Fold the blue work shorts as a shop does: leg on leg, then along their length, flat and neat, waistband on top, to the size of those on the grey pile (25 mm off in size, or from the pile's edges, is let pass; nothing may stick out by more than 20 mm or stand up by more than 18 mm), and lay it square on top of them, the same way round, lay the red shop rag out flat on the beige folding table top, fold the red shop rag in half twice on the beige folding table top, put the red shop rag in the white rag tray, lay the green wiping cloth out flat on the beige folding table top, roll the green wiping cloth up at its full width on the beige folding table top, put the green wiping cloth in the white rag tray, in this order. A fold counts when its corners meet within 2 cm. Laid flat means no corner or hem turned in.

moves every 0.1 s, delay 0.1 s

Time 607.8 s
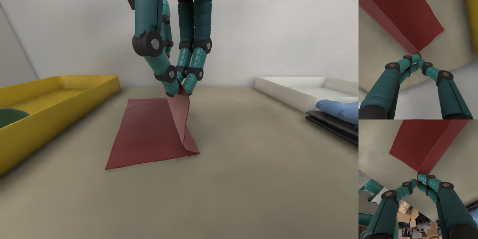C529 R497507294501600499564500576000t500490647i512507648m488507649e570446306 L482504361500600499415501553000t500506646i512496648m488494647e428455308 E500529

R519496502497500502500 L518497505502500503500
R518498503496500502500 L516498506503500504500
R518501504496500502500 L515499505503500504500
R518503503497500502500 L514502504503499503500
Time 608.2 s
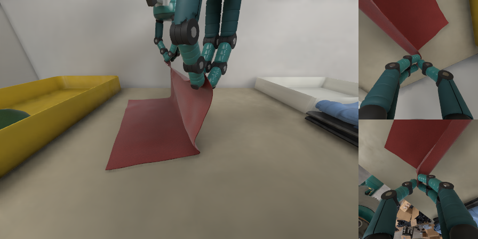C529 R506507294497600495564506576000t500490647i512507648m488507649e582448301 L491504360495600502415495552000t500506646i512496648m488494647e440454306 E500529

R517506502497500502500 L514504504503500502500
R517509503497500501500 L513506505502500503500
R517511503497500501500 L512507505502500503500
R516513502497500502500 L510508504502500503500
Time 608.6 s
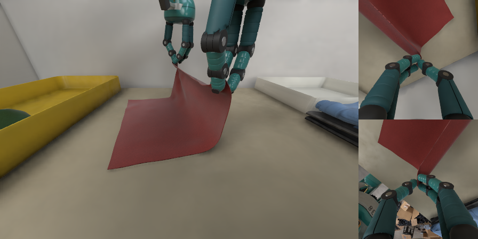C529 R514510295494600492564510576000t500490647i512507648m488507649e591451298 L497506361491600504415490552000t500506646i512496648m488494647e448454306 E500529

R514514501 L508509503503500502500
R512513500498499501500 L506509502502500502500
R508511500 L504507502
R505506499498500500500 L502504503502500501500
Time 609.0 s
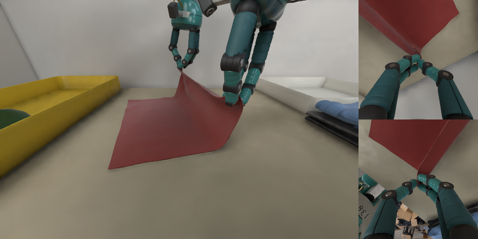C529 R519515297491599490563514576000t500490647i512507648m488507649e598454295 L500510362489599506415487552000t500506646i512496648m488494647e454456305 E500529

R502503498
L498500502
hold
hold
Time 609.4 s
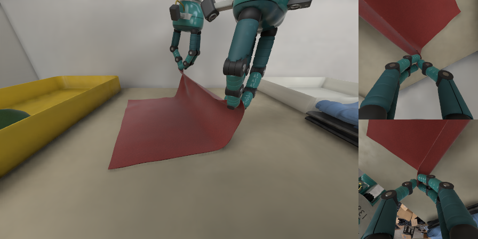C529 R520516297491599489564514576000t500490647i512507648m488507649e599455294 L501510362488599507415486552000t500506646i512496648m488494647e454456305 E500529

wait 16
R500500499
R498498499500500499500 L497499503500500500500
R496495499 L495497503
R493491499500500499500 L492495502500500499500
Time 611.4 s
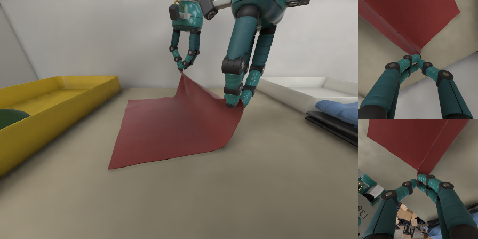C529 R519515297492599489564513576000t500490647i512507647m488507649e599455294 L500510362488599506415487552000t500506646i512496648m488494647e454456305 E500529

R490489500501500498500 L490493502
R488488500502500498500 L488493502500500498500
R487488498501500498500 L488493502499501498500
R485488496502500498500 L487493500499501498500
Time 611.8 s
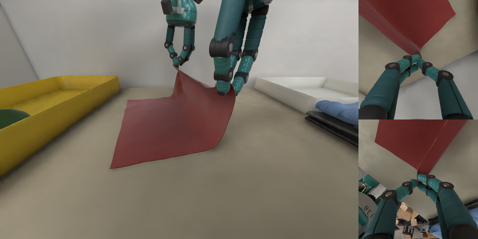C529 R515510297494599492564510576000t500490647i512507647m488507649e594452297 L496507362491599505415490552000t500506646i512496648m488494647e450455305 E500529

R484490495502499497500 L486492499499500497500
R483493494502500497500 L484494498498500497500
R482497494502500498500 L483498497498500497500
R482502494503500498500 L483503497498500497500e477500500
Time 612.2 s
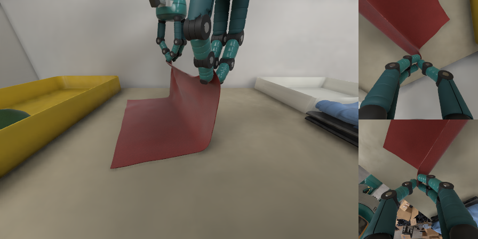C529 R507506295497600495564505576000t500490647i512507648m488507649e586449300 L490504361495600503415495553000t500506646i512496648m488494647e442454306 E500529

R483507494503500497500e476496507 L482507497498500497500
R483510494502500497500 L482509497499500497500
R483511494503500497500 L482511497499500497500
R484512494503500498500 L483512498498500497500
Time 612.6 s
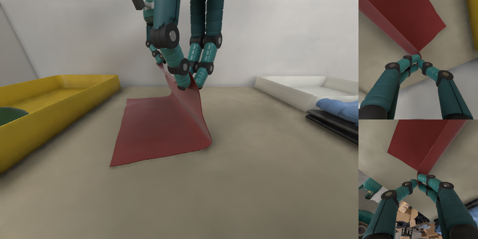C529 R499506296501600500564500577000t500490647i512507648m488507649e574445306 L482505362500600500415500553000t500506646i512496648m488494647e431454309 E500529

R486512495502500498500 L483512498498500497500
R486512495502500497500 L484512497498500497500
R485512495503500497500 L484513497498500497500
R486513495503500498500 L484513497498500497500
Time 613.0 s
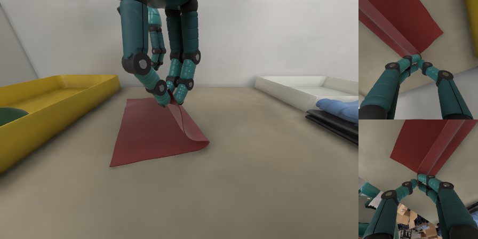C529 R493511294505600504564494576000t500490647i512507648m488507649e564447307 L475510360505600497415506553000t500506646i512496648m488494647e422457308 E500529

R487513496503500498500 L485513498498500496500
R488513496503500498500 L487513498499500496500
R489512496502500498500 L488513498499500497500
R491509497502500498500 L491511499499500498500
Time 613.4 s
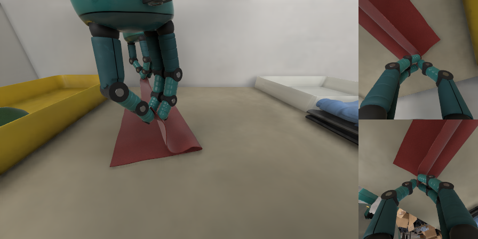C529 R487517293508599508564488576000t500490647i512507648m488507649e555448308 L469516359510599494416511553000t500506646i512496648m488494647e415461306 E500529

R494507498 L493508499499500499500
R497504498 L496504500
hold
hold
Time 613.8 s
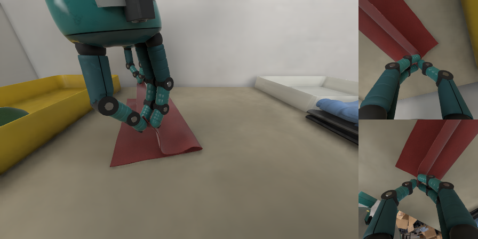C529 R485519292509599510564486576000t500490647i512507648m488507649e551450308 L467518358511599493416513552000t500506646i512496648m488494647e412464305 E500529

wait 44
R497502499502500498500 L497503500499500498500
R495505499503500497500 L495505499498500496500
R492507498505500496500 L492508499497500495500
R490509498506500495500 L491510498496500494500e492505496
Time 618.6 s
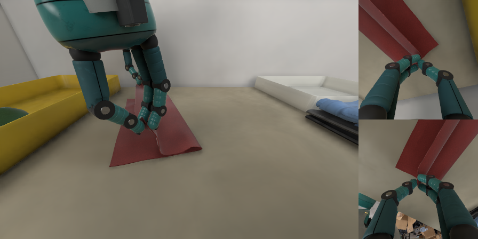C529 R484520292512599512563483575000t500490647i512507648m488507649e547450308 L466519358514599491416517552000t500506646i512496648m488494647e411465304 E500529

R489510497507500494500 L490511498495500492500
R489511497507500494500 L489511498495500492500
R489511497507500494500 L489513498495500492500
R489510497508499494500 L489511499495500491500
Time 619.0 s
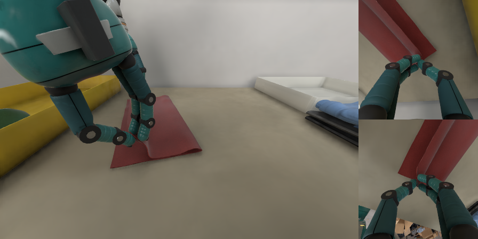C529 R480525291520596522561470573000t500490647i512507648m488507649e535451306 L462525357525596484419529551000t500506646i512497648m488494647e407469303 E500529

R489510496508499494500 L489511498495500492500
R490509496507500495500 L490510498495500493500
R492507497506500496500 L492508499496500494500
R494506498504500497500 L494505499498500496500
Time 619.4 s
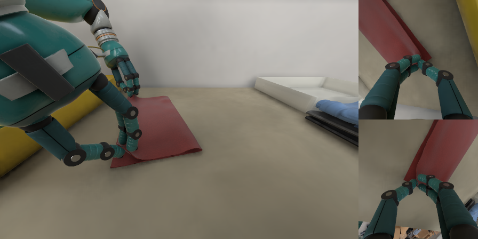C529 R475529289528590533558457569000t500490647i512507648m488507649e523452301 L457529356536590477423543548000t500506646i512497648m488494647e405474301 E500529

L497503499499500498500
L499501500
hold
hold
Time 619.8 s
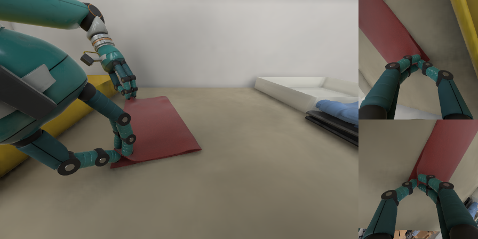C529 R474531289531588536556453568000t500490647i512507648m488507649e519453300 L456531356540588475425547547000t500506646i512497648m488494647e405475301 E500529

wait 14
Rt500515493i500489495m500487494 Lt500487493i500510494m500509495
Rt500506496i500498497m500496496 Lt500497496i500501497m500501497
Rt500495498i500507499m500507498 Lt500509499i500490499m500492499
Rt500491499i500509499m500510498 Lt500513500i500487500m500489500
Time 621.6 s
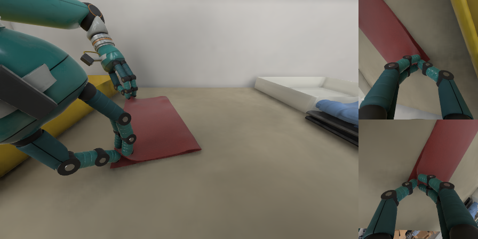C529 R474531289531588536557453568000t500491646i512508647m488507648e519453300 L456531356540588475425547547000t500506645i512496647m488493646e405475301 E500529

Rt500490499i500510499m500511499 Lt500514501i500486500m500488501
Rt500493500i500506500m500507500 Lt500508500i500491500m500493501
Rt500498500 Lt500502500i500497500m500498500
hold
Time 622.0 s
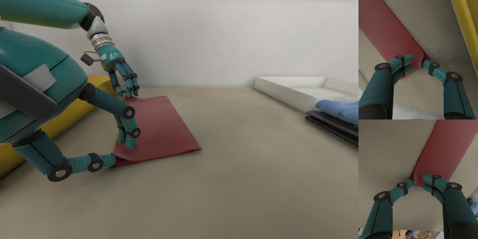C529 R474531289531588536557453568019t500481645i512517646m488517646e519453300 L456531356540588475425547547020t500519645i512482646m488482647e405475301 E500529

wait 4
R497499497 L497499501
R495496494 L494497503
R495491494498500502500 L493492504502500503500
R496487496494500505500 L495488503504500507500
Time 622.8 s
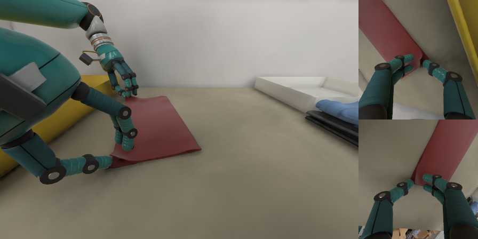C529 R473530288530588536556453568019t500482645i512517646m488517646e518453299 L454530356540588475425547547019t500518646i512483647m488482646e405475301 E500529

R497484497491500507500 L497484502506500510500
R500483498490499508500 L499482501507501511500
R502484502490496507500 L500483499507504510500
R504485506491492506500 L502485497506507508500
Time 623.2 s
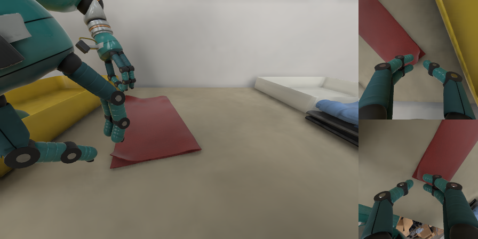C529 R471524286521594525560467573019t500482645i512517646m488517646e525451302 L452524357527595483420532551019t500518646i512483647m488482646e403469300 E500529

R506487510491490505500 L503486494506508507500e497485499
R508488514492490504500 L504487491506509507500
R510489516492491504500 L505489489506508507500
R511491517493492503500 L505492489505507506500
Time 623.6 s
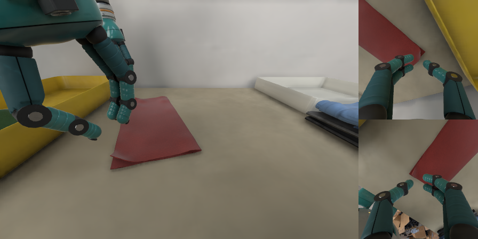C529 R474519287511598515551482584019t500482645i512517646m488517646e538452304 L454519352514598490424517562019t500518646i512483647m488482646e402465297 E500529

R510493516494493503500 L506494490504506505500
R508496512496495502500 L505496491503504503500
R504498507498498501500 L503498495501502501500
L501499499500501500500
